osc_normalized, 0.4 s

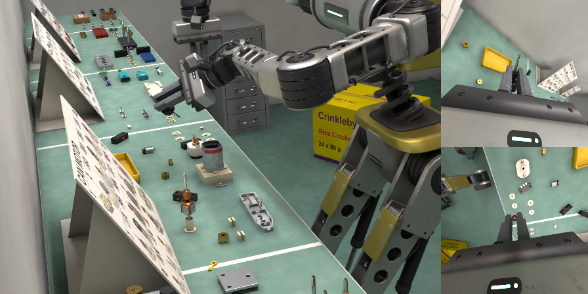R 367 -234 191, 0 0 -100, 100 -1 0, 11. L 510 -44 184, 78 -42 -45, -7 -78 62, 11. Base. Camera 761 1381 642, -24 -90 -37, -96 28 -8

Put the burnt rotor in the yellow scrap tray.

[0.000, 0.000, 0.000, 0.000, 0.000, 0.000, 0.99, 0.234, -0.084, -0.113, -0.161, 0.267, 0.256, 1.00, 0.000, 0.000, 0.000]
